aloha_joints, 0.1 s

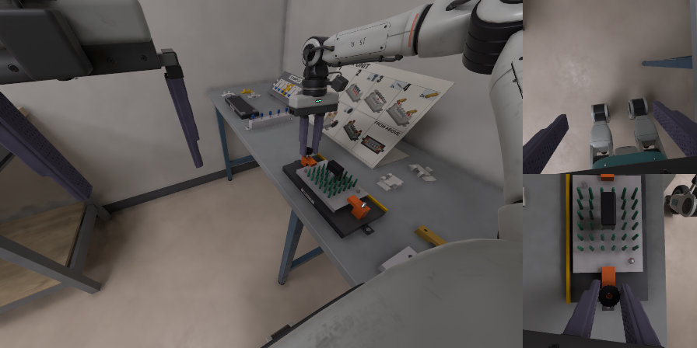R joints -51 141 33 71 -47 86 20, 493 -373 80, -20 3 -98, 15 99 0, 31. L joints 111 14 -68 90 -67 115 -94, 371 31 248, 0 0 -100, 0 -100 0, 128. Torso joints 280. Base. Head -26 43. Camera 144 -36 405, 66 -32 -68, -44 -90 0
[1.940, 0.241, -1.189, 1.574, -1.171, 2.009, -1.643, 1.00, -0.897, 2.462, 0.584, 1.235, -0.823, 1.509, 0.348, 0.24, 0.280, 0.000, 0.000, 0.000, -0.450, 0.749]

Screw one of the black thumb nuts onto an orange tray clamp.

[1.941, 0.240, -1.189, 1.572, -1.171, 2.010, -1.644, 1.00, -0.889, 2.449, 0.567, 1.242, -0.797, 1.489, 0.485, 0.00, 0.280, 0.000, 0.000, 0.000, -0.448, 0.749]
